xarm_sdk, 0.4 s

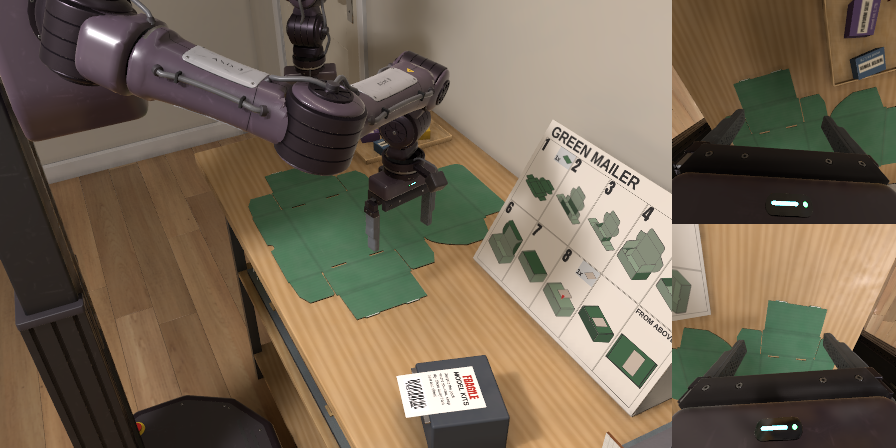R 490 -221 142, -4 0 -100, -97 -25 4, 110. L 497 221 152, 0 4 -100, 94 -33 -1, 110. Base. Camera 67 -1075 860, 27 76 -59, 92 -38 -6
right.set_servo_cartesian([490.2, -221.1, 141.7, 177.8, 0.8, -75.5])
right.set_gripper_position(850)
left.set_servo_cartesian([497.3, 220.7, 152.4, -179.3, -1.9, 70.6])
left.set_gripper_position(850)
base.move(0.0, 0.0, 0.0)

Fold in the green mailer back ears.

right.set_servo_cartesian([501.7, -201.6, 151.5, 179.2, -1.9, -69.5])
left.set_servo_cartesian([497.2, 220.5, 152.4, -179.3, -2.0, 70.6])
base.move(-0.1, 0.0, 0.0)
